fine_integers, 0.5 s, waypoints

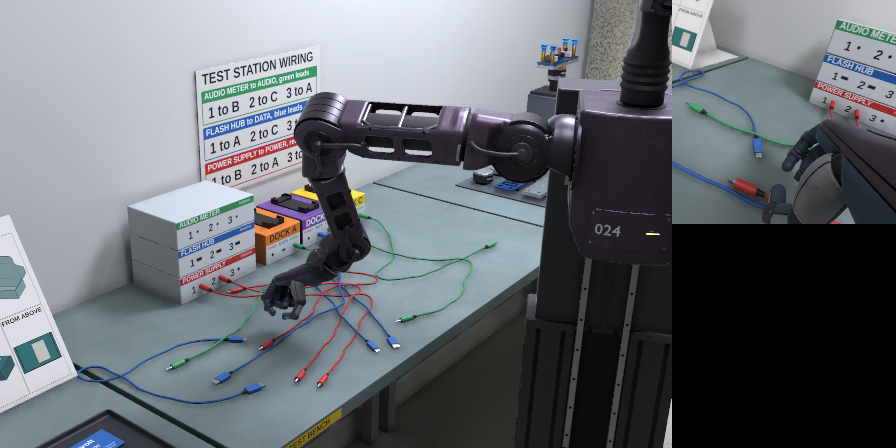R -4 -580 896, 43 -17 -89, -37 -93 0, 8, tips 15 25 91, 15 54 92, 6 36 62, -8 33 55, -18 33 50. Base. Camera 1336 -141 1642, -90 -22 -37, -24 97 1
-389,-58022,89595,29194,-5605,7087,751,1481,2521,9054,1505,5424,9178,551,3640,6244,-796,3346,5537,-1755,3263,5008,0,0,0

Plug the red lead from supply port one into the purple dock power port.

-389,-58022,87995,29177,-5571,7073,870,1470,2516,9055,1500,5516,9142,552,3642,6255,-801,3344,5541,-1737,3266,5019,18,22,10
